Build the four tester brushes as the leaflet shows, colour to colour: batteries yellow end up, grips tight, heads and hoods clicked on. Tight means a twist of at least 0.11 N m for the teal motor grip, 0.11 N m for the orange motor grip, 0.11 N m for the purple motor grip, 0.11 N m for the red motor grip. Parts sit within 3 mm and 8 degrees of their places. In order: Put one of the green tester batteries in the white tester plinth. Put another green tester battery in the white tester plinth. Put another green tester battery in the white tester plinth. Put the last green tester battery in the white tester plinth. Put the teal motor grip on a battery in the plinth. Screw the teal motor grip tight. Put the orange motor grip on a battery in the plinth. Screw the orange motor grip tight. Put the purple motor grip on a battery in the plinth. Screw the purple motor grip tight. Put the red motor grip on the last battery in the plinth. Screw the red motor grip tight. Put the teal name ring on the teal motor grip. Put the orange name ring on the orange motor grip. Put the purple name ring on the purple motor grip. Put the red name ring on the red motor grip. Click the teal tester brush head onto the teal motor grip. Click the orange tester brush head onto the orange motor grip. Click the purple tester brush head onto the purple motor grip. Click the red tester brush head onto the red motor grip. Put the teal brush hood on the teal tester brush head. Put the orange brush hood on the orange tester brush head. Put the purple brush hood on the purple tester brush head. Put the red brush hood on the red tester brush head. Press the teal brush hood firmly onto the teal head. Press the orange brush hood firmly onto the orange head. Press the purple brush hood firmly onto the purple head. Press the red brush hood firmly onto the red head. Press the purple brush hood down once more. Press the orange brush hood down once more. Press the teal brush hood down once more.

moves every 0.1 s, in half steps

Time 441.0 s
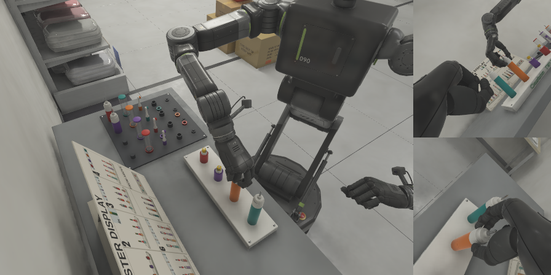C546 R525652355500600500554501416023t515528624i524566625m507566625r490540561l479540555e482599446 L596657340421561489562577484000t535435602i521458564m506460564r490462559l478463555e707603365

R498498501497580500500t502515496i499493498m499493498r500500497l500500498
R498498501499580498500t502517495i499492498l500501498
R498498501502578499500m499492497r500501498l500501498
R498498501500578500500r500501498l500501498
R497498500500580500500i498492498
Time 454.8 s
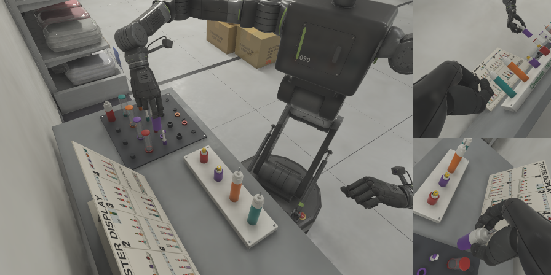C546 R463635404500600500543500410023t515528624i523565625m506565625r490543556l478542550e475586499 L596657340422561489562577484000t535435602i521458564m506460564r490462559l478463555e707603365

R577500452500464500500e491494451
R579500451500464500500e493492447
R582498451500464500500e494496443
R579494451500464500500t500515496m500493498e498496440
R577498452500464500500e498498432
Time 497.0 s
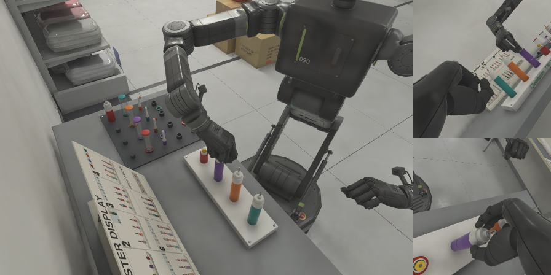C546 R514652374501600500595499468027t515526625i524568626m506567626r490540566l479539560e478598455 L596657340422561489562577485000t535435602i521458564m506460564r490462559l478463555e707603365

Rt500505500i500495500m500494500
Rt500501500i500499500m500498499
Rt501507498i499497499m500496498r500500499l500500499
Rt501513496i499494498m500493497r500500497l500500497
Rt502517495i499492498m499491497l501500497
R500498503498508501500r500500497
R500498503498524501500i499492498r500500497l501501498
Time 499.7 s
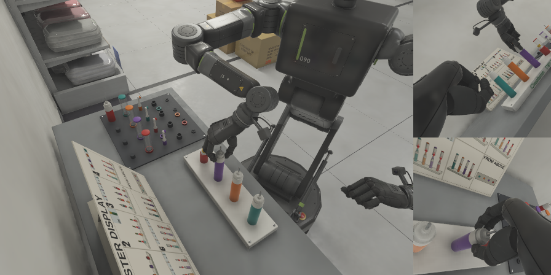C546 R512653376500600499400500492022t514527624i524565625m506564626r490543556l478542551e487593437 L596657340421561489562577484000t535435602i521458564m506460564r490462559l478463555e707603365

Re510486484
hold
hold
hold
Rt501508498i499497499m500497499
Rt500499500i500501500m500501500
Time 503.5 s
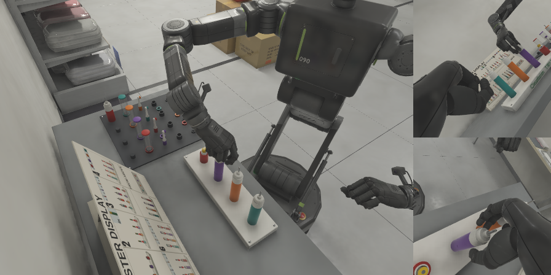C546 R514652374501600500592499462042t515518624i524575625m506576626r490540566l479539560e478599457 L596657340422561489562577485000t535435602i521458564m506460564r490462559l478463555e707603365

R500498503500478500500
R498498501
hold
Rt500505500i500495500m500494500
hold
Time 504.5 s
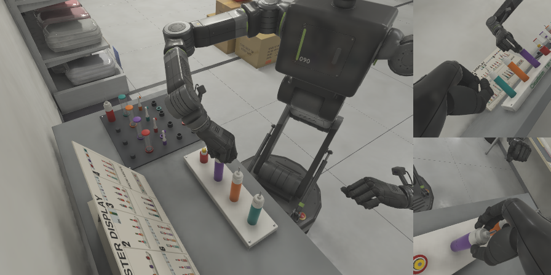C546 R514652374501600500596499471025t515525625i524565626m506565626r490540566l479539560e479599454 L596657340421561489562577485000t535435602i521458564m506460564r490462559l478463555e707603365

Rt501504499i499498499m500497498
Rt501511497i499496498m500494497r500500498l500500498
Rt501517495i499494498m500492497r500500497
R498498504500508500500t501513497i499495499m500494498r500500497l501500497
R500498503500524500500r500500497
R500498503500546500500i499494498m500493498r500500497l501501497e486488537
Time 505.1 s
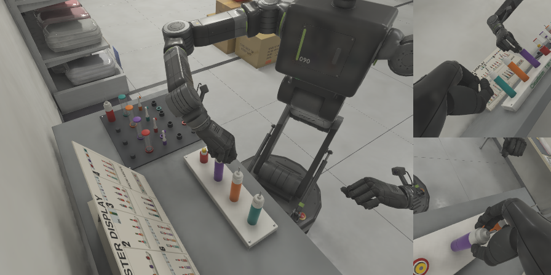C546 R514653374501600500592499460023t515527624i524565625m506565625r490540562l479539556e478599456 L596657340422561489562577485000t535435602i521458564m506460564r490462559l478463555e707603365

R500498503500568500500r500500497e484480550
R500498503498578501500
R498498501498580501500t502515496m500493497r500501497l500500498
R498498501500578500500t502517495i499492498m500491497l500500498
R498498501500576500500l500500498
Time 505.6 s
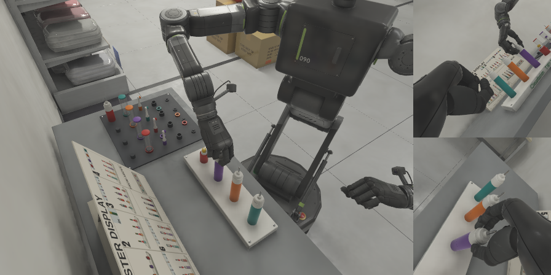C546 R513653374500600500545500411022t515527624i524565625m506564625r490541558l479540553e475593467 L596657340421561489562577485000t535435602i521458564m506460564r490462559l478463555e707603365

R500498503499574498500r500501498l500501498
R500498503500576500500
R498498501500578500500
R500498500500582500500r500502499l500501499
R498498501500584500500
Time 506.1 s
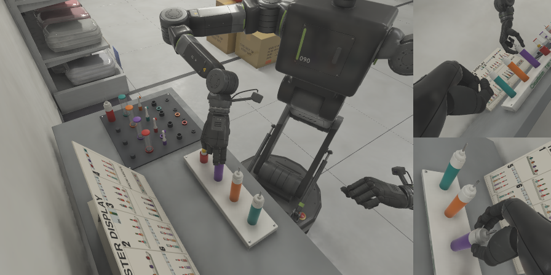C546 R512653374500600500477500403022t515527624i525565625m507564626r490543556l478542551e475593466 L596657340422561489562577484000t535435602i521458564m506460564r490462559l478463555e707603365

R498498501500584500500
R500498500500584500500
R500498500500584500500
R500498500500580500500e529510428
R498498501501566502500e526506437
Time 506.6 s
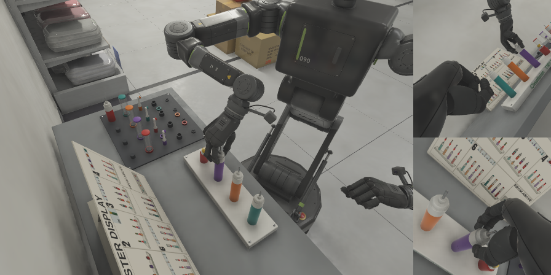C546 R512653375500600499418499442022t512527624i525564625m507565626r490544555l478542551e480598451 L596657340422561489562577485000t535435602i521458564m506460564r490462559l478463555e707603365

R498498501503550500500t506517495i498494498e522506454
R497498503502528499500
hold
R498498504t509517496m499490496
R500498503501502502500
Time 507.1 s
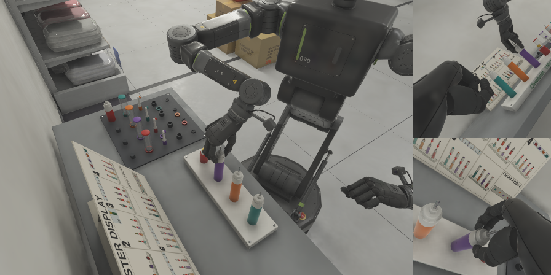C546 R512653375500600499410500457022t512527624i524564625m506564626r490544555l478542551e483599446 L596657340422561489562577484000t535435602i521458564m506460564r490462559l478463555e707603365

hold
hold
R498498501499508498500t509517495m499491496
R498496501499516498500
R498496501500524500500
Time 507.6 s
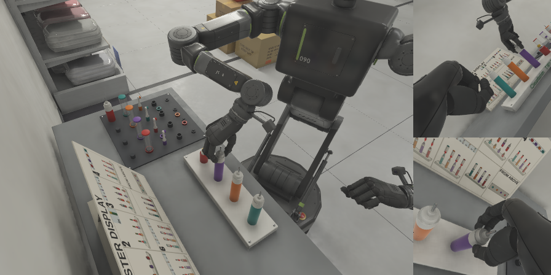C546 R512652376500600499407500464022t512527624i524564625m506564625r490544555l478542551e483599445 L596657340422561489562577484000t535435602i521458564m506460564r490462559l478463555e707603365

R500498500500530500500e514492473
R500498500500528500500e513482474
R500496500500520500500t510518495i498493498m500493497e509484480
R498498501500512500500e506492488
hold
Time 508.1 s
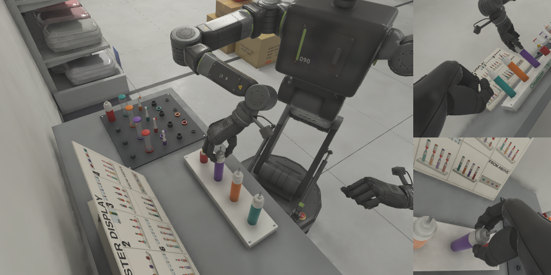C546 R512653376499600500402499480022t512528624i524564625m506564625r490544555l478542551e486597440 L596657340422561489562577485000t535435602i521458564m506460564r490462559l478463555e707603365

hold
Rt512517495m500492497
hold
R499498498502508499500
R499498498502516499500e509490485
R500498500500524500500e512480480
R500498500498530501500e514476476
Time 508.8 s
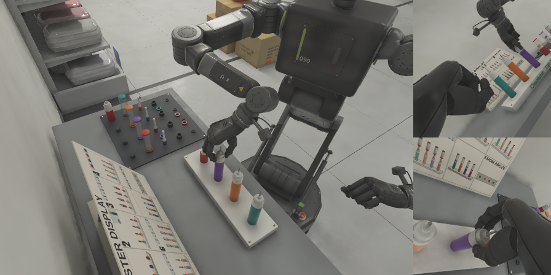C546 R512653376500600500401500489022t512527624i524564625m506564625r490544555l478542551e487595437 L596657340421561489562577484000t535435602i521458564m506460564r490462559l478463555e707603365

R500498500500528500500e514482479
R499496498499522498500e510486484
R499496498499514498500e507490489
hold
R499496498500502500500
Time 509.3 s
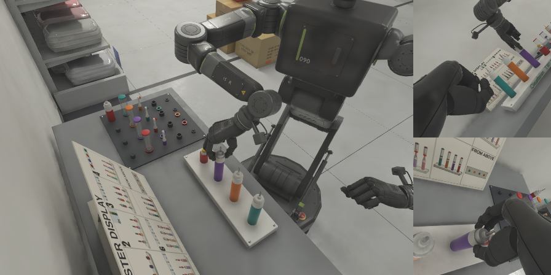C546 R512653376500600500400500504021t511528624i524565625m506563625r490544555l478542551e489592434 L596657340421561489562577484000t535435602i521458564m506460564r490462559l478463555e707603365

hold
Rt510513497i499494498m500495498
Rt503504499i499498499m500498499
Rt500499500i500501500m500501500
Rt500499500i500501500m500501500
Rt501499500i500502500m500502500
Rt501498500i500502500m500502500
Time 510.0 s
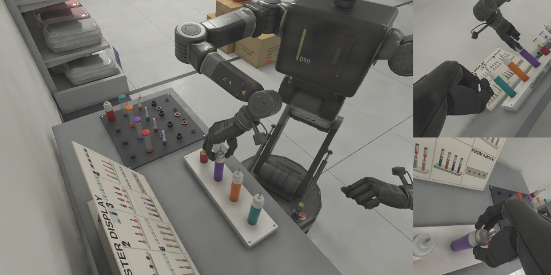C546 R512652376500600500400500505026t510525624i524567625m506566625r490544555l478542551e489592434 L596657340422561489562577485000t535435602i521458564m506460564r490462559l478463555e707603365

Rt502495500i500506500m500507500r500499501l500499501
Rt503491500i500510500m500511499r500499502l501497503
Ri500508500m500509500r500498506l500499504
Rt502496500r500499504l500499503
Rr500499506l501499505
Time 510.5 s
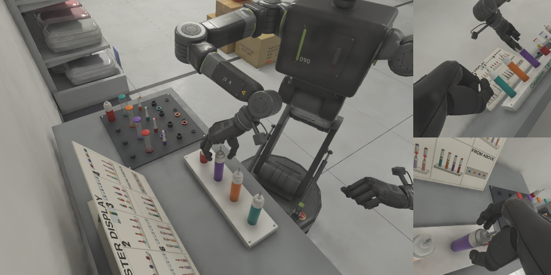C546 R512652376500600500400500505045t514517624i524577625m506577625r490541560l478540554e489592434 L596657340422561489562577485000t535435602i521458564m506460564r490462559l478463555e707603365

Rt501500500r500499505l501499504
Rl501500504
hold
Rr500500501l500500501
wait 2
R498488501
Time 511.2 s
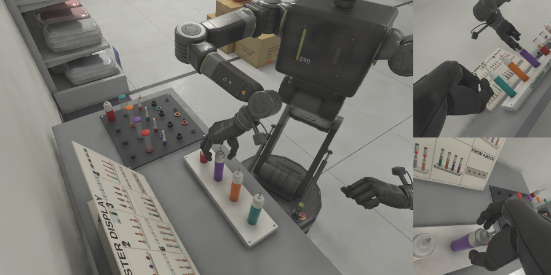C546 R512652376500600500400500505046t514516624i524577625m506577625r490540566l479539559e489592434 L596657340422561489562577485000t535435602i521458564m506460564r490462559l478463555e707603365

R498476501e500474500
R500460503e502454499
R500450503t501499501i500501501m500501500e504440499
R500434503e504434502
R492424506e500440510
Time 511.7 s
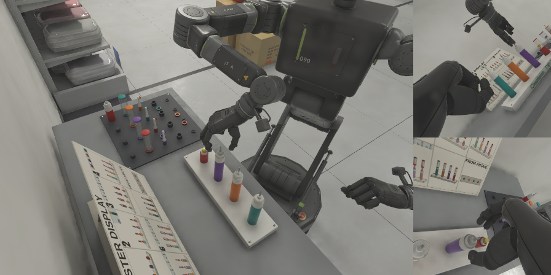C546 R512640376500600500400500505048t515515625i524578626m506578625r490540566l479539559e490580434 L596657340422561489562577485000t535435602i521458564m506460564r490462559l478463555e707603365

R469436522500490500500
R442454540500482500500
R423480555500476500500
R416500561500472500500e450498610
R412510566500470500500e456504621
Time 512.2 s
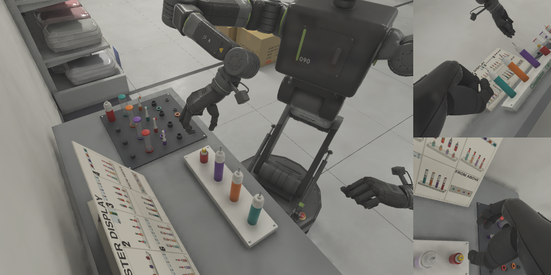C546 R494633387500600500401500486048t515515625i524578626m506578625r490540566l479539559e480574454 L596657340421561489562577484000t535435602i521458564m506460564r490462559l478463555e707603365

R409512566500470500500e464510627
R409516569500470500500
R411514568500470500500
R411512568500470500500
R411512565500470500500
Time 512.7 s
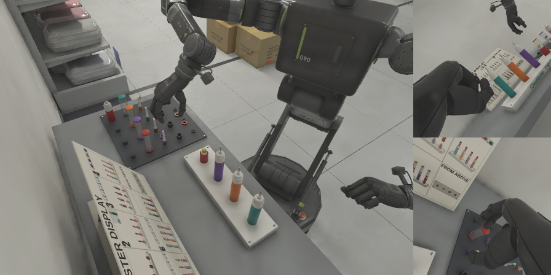C546 R471636404500600500409500459048t515515625i524578626m506578625r490540566l479539559e474579488 L596657340421561489562577484000t535435602i521458564m506460564r490462559l478463555e707603365

R410510563498472501500
R408510565498472501500
R410510563500470500500
R409510566500470500500
R409510566500470500500
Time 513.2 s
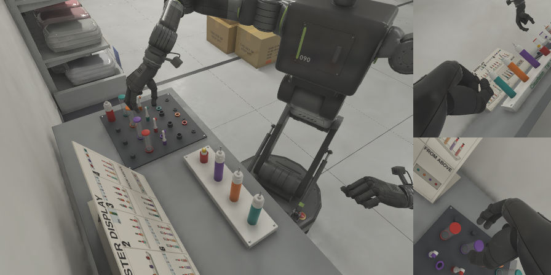C546 R447640421500600500423500437048t515515625i524578626m506578625r490540566l479539559e479585513 L596657340422561489562577484000t535435602i521458564m506460564r490462559l478463555e707603365

R409512566500470500500
R410510563498470501500
R411510562498470501500
R411512562500470503500
R413514561501470502500
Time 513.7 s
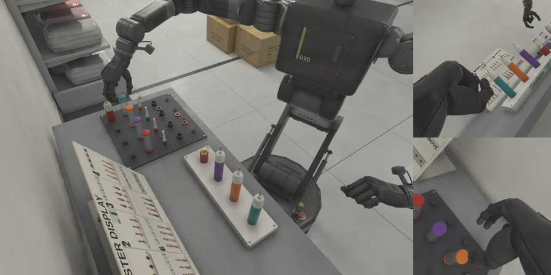C546 R423643437500600499442500418048t515515625i524578626m506578625r490540566l479539559e482587521 L596657341422561489562577484000t535435602i521458564m506460564r490462559l478463555e707603365

R410512560501470502500
R410514560500470500500
R424530552500474500500e478502454
R440548541500478503500e478508448
R462562523500488503500e483518457
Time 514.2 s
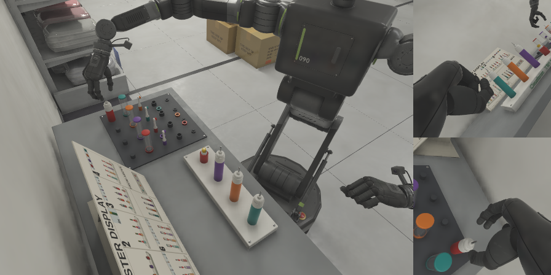C546 R403651450500600499462499407048t515515625i524578626m506578625r490540566l479539559e478589511 L596657340422561488562577484000t535435602i521458564m506460564r490462559l478463555e707603365

R485572510e490522469
R497566503
R500550503
R503538500
R503524500
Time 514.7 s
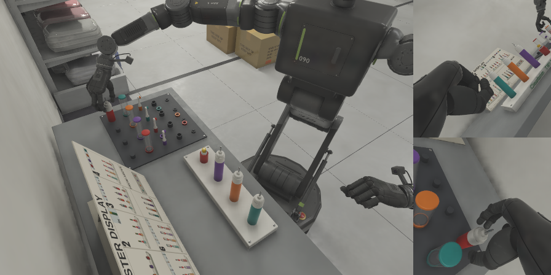C546 R403666451500600499463500407048t515515625i524578626m506578625r490540566l479539559e476594505 L596657340422561489562577484000t535435602i521458564m506460564r490462559l478463555e707603365

R502510499
hold
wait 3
R502498499
R502498496
hold
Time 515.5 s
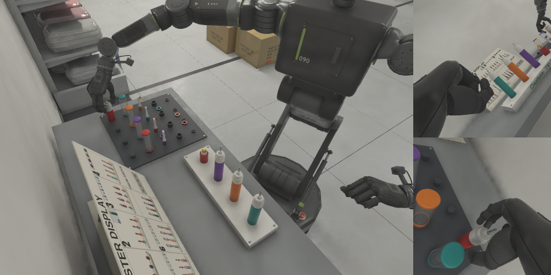C546 R403667450500600499463499407048t515515625i524578626m506578625r490540566l479539559e476595505 L596657340422561489562577484000t535435602i521458564m506460564r490462559l478463555e707603365

hold
hold
R500498497
Rt500504500i500496500m500497500
Rt500506500i500494500m500495500
Ri500493500m500495500
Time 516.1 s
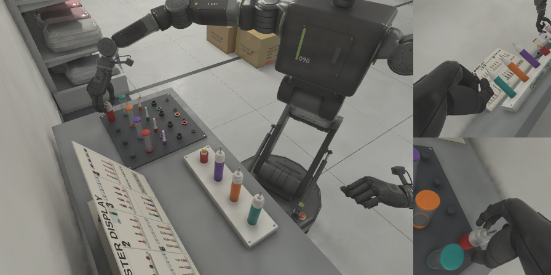C546 R403667450500600499463499407039t515520625i524573626m506574625r490540566l479539559e476595504 L596657340422561489562577484000t535435602i521458564m506460564r490462559l478463555e707603365

Rt500505500i500493500m500495500
Rt500505500i500493500m500495500
Rt500505500i500493500m500495500
Rt500506499i500493499m500495500
Rt500506499i500497499m500495500
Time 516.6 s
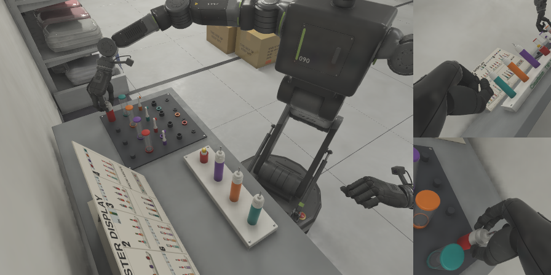C546 R403667450500600499463500407025t515525625i525565626m506567625r490540566l479539559e476595504 L596657340422561489562577484000t535435602i521458564m506460564r490462559l478463555e707603365

Rt500501499m500495500
Rt500501500m500499500
Rt501508499i499495499m500498499
Rt501514497i498493499m500496498r500500497l500500497
Rl501500497
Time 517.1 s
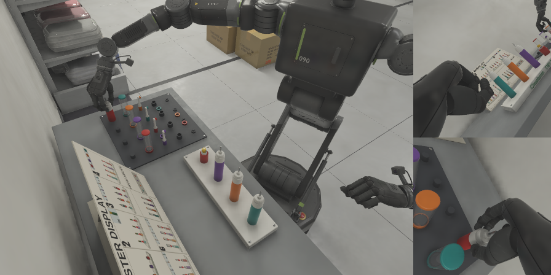C546 R403667450500600499463500407023t515526625i524564626m506565625r491540564l479539558e476595505 L596657340422561489562577484000t535435602i521458564m506460564r490462559l478463555e707603365

Rt501513497i499492498m500494498r500500497
R502490499t501513497r500500497l501501497
R502482499i499491498
R500470500t501514497r499500497l500500498
R500460500t502514496i498492497r499500497l500500498
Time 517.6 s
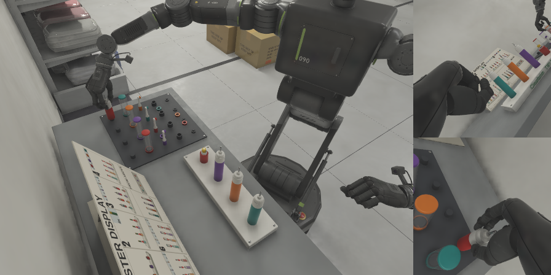C546 R402663450500600499463499407023t514527625i525563626m506565625r490540560l479540554e476594506 L596657340422561489562577484000t535435602i521458564m506460564r490462559l478463555e707603365

R500448500t502515496i498491497m500493498l500500498
R502442499t502517495m500493497r500501498
R502432499i498490497r500501498l500501499
R505422496l500501499
R511416494r500501499
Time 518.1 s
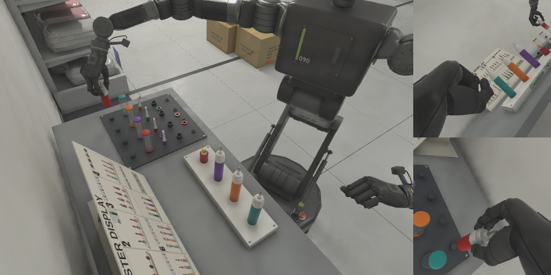C546 R403646450500600499463499407022t514527624i524563626m506565625r490541557l479541552e477589510 L596657340422561489562577484000t535435602i521458564m506460564r490462559l478463555e707603365

R518416488500496500500e504474515
R535436479500484500500r500501499l500501499
R552462468500472500500
R566484461502464499500
R573492456502464499500
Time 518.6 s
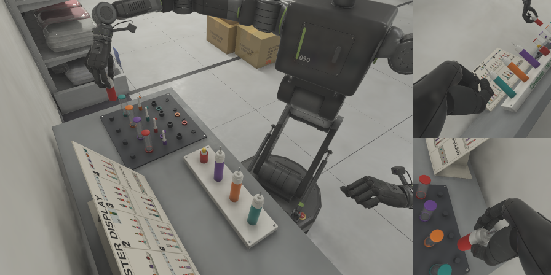C546 R415635442500600500482500402022t514527624i524563626m506565625r490542556l478542551e479585513 L596657341422561489562577484000t535435602i521458564m506460564r490462559l478463555e707603365

R574498455500464500500
R576500454500462500500
R577498455499462498500
R577496455499462498500
R577494455499464498500e497492490 Le500502500
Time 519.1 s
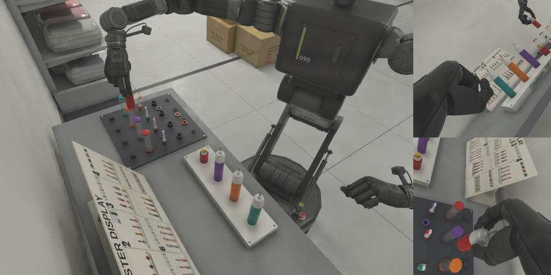C546 R435634431500600499516499401022t514527624i524563626m506565625r490542556l478542551e479586514 L596657340422561489562577484000t535435602i521458564m506460564r490462559l478463555e707603365

R579498454502464499500
R577496452500464500500
R575498452500464500500
R575498452499462498500
R577500452500462497500
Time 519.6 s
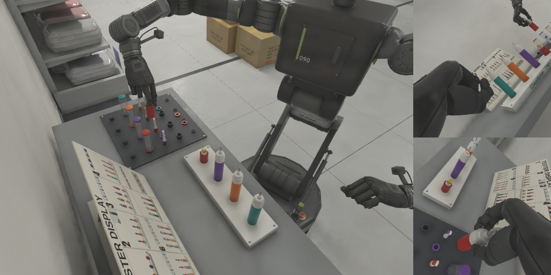C546 R456634419500600500548500412022t514527624i524563626m506565625r490542556l478542551e477585508 L596657340422561489562577484000t535435602i521458564m506460564r490462559l478463555e707603365

R577500452500462500500e488490463
R576500454500464500500
R574496455500464500500
R577496455499464498500
R577498455499464498500t503517495r500501500
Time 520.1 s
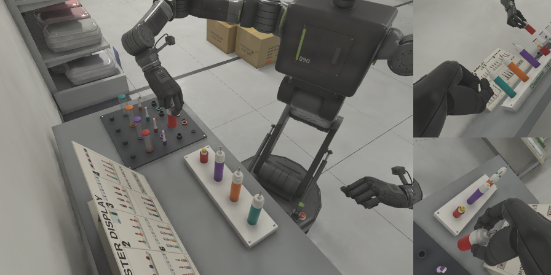C546 R477634407500600500574500433022t514527624i524563626m506565625r490542556l478542551e474583497 L596657340422561489562577484000t535435602i521458564m506460564r490462559l478463555e707603365

R578498457500464500500e492490439
R577496455500464500500e495488437
R574496455500464500500e497492433
R568500460499466498500e499496436
R557506466500470500500
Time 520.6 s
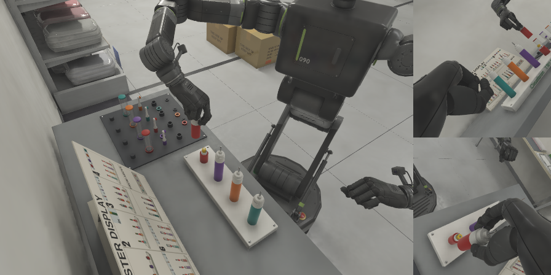C546 R496634396500600500592500460022t515527624i524563626m506565625r490543556l478542551e473581481 L596657340422561489562577484000t535435602i521458564m506460564r490462559l478463555e707603365

R542516476500478500500
R529530484499488498500
R513536494499494498500
R503538500
R500530503
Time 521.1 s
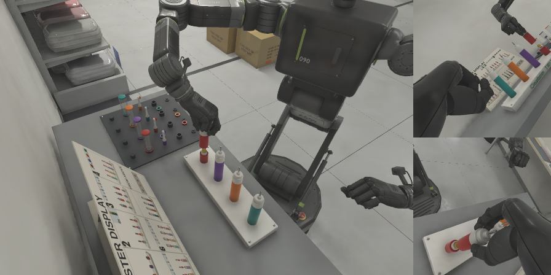C546 R502643393501600500595500468022t515527624i524563626m506565625r490543556l478542551e474584473 L596657340422561489562577484000t535435602i521458564m506460564r490462559l478463555e707603365

R499522506
hold
R500502503
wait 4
R498500504
hold
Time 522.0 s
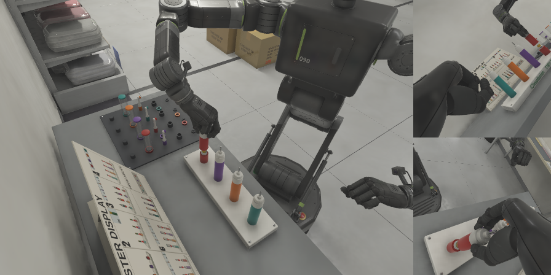C546 R502645393501600500595499468022t515527624i524563626m506565625r490543556l478542551e473586474 L596657340422561489562577484000t535435602i521458564m506460564r490462559l478463555e707603365

hold
hold
R498500501
R498504501
R500508500
R501508502502500499500
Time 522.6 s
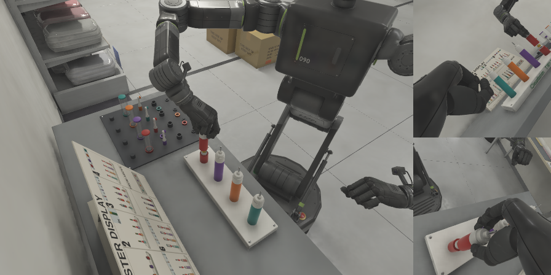C546 R501646393501600500595499468022t515527624i524563626m506565625r490543556l478542551e473586474 L596657340422561489562577484000t535435602i521458564m506460564r490462559l478463555e707603365

R501508502
R500510500e500498497
R500510500
R500506500500500497500
R501504502
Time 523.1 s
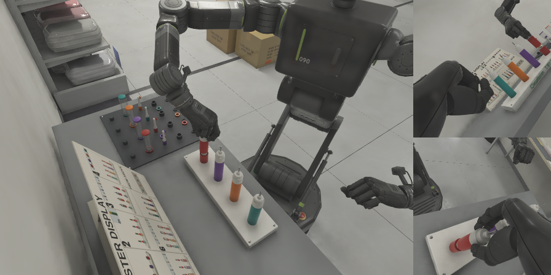C546 R502649393502600501595499468022t515527624i524563626m506565625r490543556l478542551e473587473 L596657340422561489562577484000t535435602i521458564m506460564r490462559l478463555e707603365

R500504503
hold
hold
R500498500
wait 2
R500500503
R500504503
